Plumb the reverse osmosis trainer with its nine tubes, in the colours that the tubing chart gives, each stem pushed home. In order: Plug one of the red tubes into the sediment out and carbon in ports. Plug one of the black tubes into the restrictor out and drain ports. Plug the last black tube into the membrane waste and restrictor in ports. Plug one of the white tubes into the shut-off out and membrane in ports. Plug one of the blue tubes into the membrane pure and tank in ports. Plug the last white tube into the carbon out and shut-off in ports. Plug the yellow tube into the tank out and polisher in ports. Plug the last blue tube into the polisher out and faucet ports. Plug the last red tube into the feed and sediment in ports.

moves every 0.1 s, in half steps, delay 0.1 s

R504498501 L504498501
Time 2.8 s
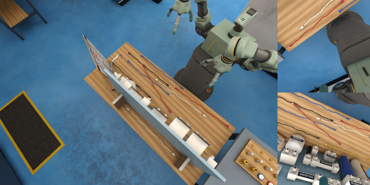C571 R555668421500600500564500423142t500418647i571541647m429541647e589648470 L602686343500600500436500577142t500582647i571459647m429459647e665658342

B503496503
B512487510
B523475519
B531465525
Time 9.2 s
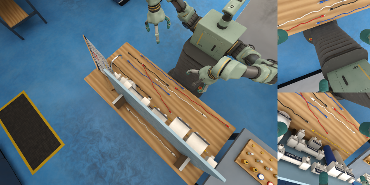C571 R523670395525596489583473451113t500434647i555532647m445532647e527647462 L578688331491594533410478537112t500566647i555469647m446469647e649661320

R523616405463502452500t500507500i490494500m510494500 L465608505559432502500t500493500i490506500m510506500
R528612405464512451500t500508500i490494500m510494500 L458602506559432499500t500492500i490506500m510506500
R531608405468518450500t500508500i490494499m510494499 L452598506559430496500t500492500i490506500m510506500
R533606409472524448500t500508500i490494495m510494495 L449592506558430495500t500492500i490506495m510506495
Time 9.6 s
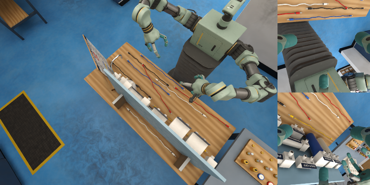C571 R527689380547583471572445458089t500442647i543525647m457525647e513666461 L571705332475580554404473495089t500558647i543475647m457475647e653682308

R536602415475528448500t500508500i489494491m510494491 L448588508558430492500t500492500i490506491m510506491
R536600423479534449500t500509500i488494487m512494487 L449586509555430489500t500491500i489506487m511506487
R537598430484538451500t500511495i490494490m510494490 L451584508554430488500t500490496i490505490m510505490
R534600439489542453500t500512492i491495494m510495494 L451584505552428487500t500488492i491505494m509505494e527584487
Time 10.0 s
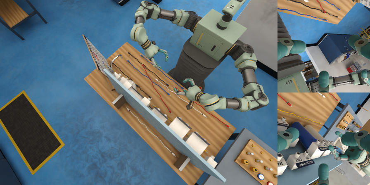C571 R532705365562563453547423458060t500453647i529517636m471517636e505684462 L562719333456564563413486453061t500547647i529483636m471483636e657699304

R532602444492544456500t500512488i491495498m509495498 L451582502551428485500t500488489i491505498m509505498
R528604452498546459500t500513490i495497500m505497500 L455584498549426484500t500488489i495503499m505503499
R523608459502550463500t500510494i496497500m504497500e487570510 L457586495546426481500t500490493i495503500m505503500
R519612469509552467500t500507497i497498500m503498500e492552511 L465588493545426480500t500492497i496502500m504502500
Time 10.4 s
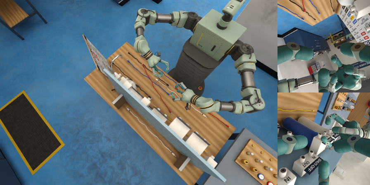C571 R536720355562547437517413453036t500469634i520512633m480512633e502698464 L553732333437552558438510423037t500532635i521488633m479488633e662709302

R515614479514552472500t500505499e496532504 L470588491544426478500t500494499i497502500
R510614490518552476500t500505500i498499500m502499500 L477588489541428475500t500495500
R508610497521550478500t500505500e500498497 L481582490538430475500t500496500e490466502
R504590504520542486500t500503499i498499499m502499499e505466483 L489566492531442480500t500497499i498501499m502501499e480444503
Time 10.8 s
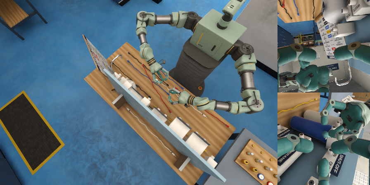C571 R538738351549543424489417446027t500476633i518510633m482510633e501701465 L548747331424550541474535410027t500524633i518490633m483490633e663710302

R502566507515532490500t500505497i493496496m507496496e508456474 L496550496524456484500t500494497i494504496m506504496
R499546510513524493500t500500499i499500500m501500500 L501534496517468488500t500499499i499501499m501501499
R497538511513520496500t500503499i495498498m505498498 L503528497513474490500t500497499i496503498m504503498
R499536510511518497500t500500502i503502502m497502502 L503526500511476489500t500500502i503498502m497498502
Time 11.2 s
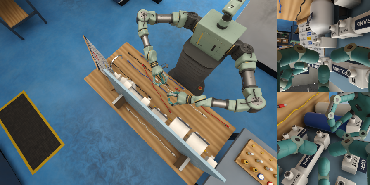C571 R537750352538547420474423442019t500480631i514508631m486508631e502694463 L546755329420552529500548412019t500520631i514492631m486492631e660700303

R499534510511518497500 L503526508513480490500
R497536511513518498500i504502502m496502502 L504526504513476487500e423396539
R496542516517520497500 L507532498514472486500m498499501e416404546
R495548520518524498500e515464462 L510536493513464484500e423428542
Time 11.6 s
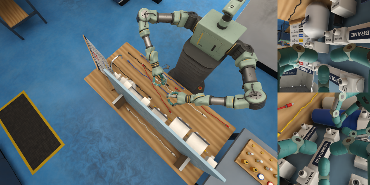C571 R537756353531552420467427440023t500480633i516510632m484510632e504688458 L546760330420555524512554417023t500520633i517490632m484490632e650685308

R493554524521526498500 L511540489512458481500e440460531
R489556528524528498500 L513542490514458480500e459490516
R488556533525530500500e516476460 L517546494515458479500e466506509
R485556536525530500500e511486469 L520546497518456479500e469508509
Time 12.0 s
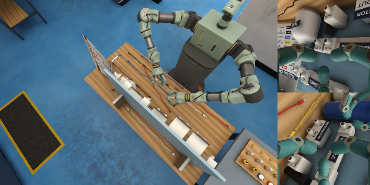C571 R535765357522560423457435437023t500480633i517510633m483510633e506683453 L548766328422561512534557425023t500520633i517490632m483490632e642680312

R484556540528532500500e505500477 L521548501518454479500e466508509
R478560548533536501500e501506482 L525548502518450476500e461504515
R475564560538540501500e500510483 L531552505519444471500e455502518
R470568574545544502500e501508484 L540554508521438467500e447500523
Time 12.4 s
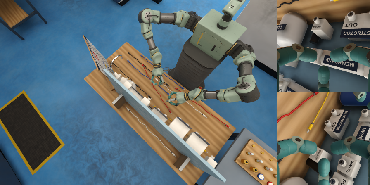C571 R531774363508571430446444437023t500480633i517510633m483510633e507683450 L551774327428570499557558443023t500520633i517490632m483490632e637680314

R467568588552546503500e503506483 L550556512521432464500e441498529
R465566602557548505500e503504483 L560556516519426460500e435494535
R465558614559550505500e503502483 L570552517518424459500e434492539
R465550622562548505500e503502486 L577548519515422459500e436494541
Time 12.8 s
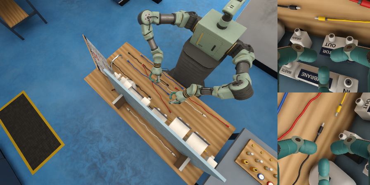C571 R525786377492587451431460440024t500480633i517510633m483510633e507684449 L558784328446583485583550475023t500520633i517490632m483490633e628680318

R465540631565548505500e503502489 L584542520511422457500e444504532
R467532635568546505500e500506492 L589536520509422456500e456514522
R469522640568544505500e499510496 L596530521506424453500e469526509
R474516636567540503500e496516499 L598526520505428455500e479536499
